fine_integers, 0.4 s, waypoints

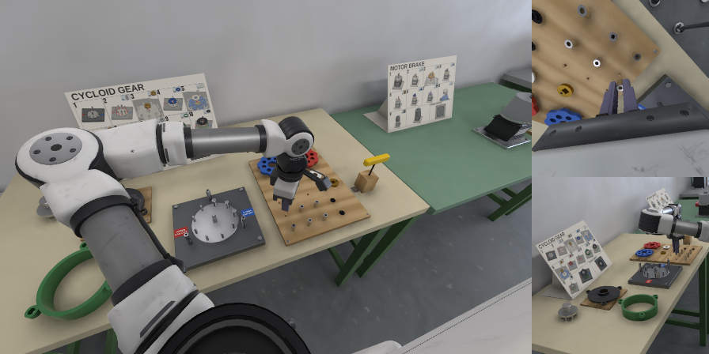R 566 -204 58, -1 0 -100, -77 64 1, 11. Base. Camera 246 -28 535, 66 -24 -72, -34 -94 0
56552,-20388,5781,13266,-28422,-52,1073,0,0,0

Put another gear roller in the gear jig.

56866,-14207,9431,13261,-28412,-65,0,-1,-2,-1
